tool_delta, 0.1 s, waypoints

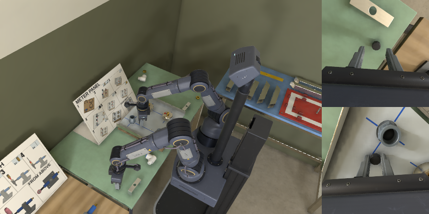R 5 1220 1087, 0 100 0, -14 0 99, 23. L -85 1233 697, 0 100 0, -12 0 -99, 48. Base. Camera 1296, 7 70 71, 99 -10 0

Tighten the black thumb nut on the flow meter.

R500500499500500505477 L500500500500500500500 B500500500
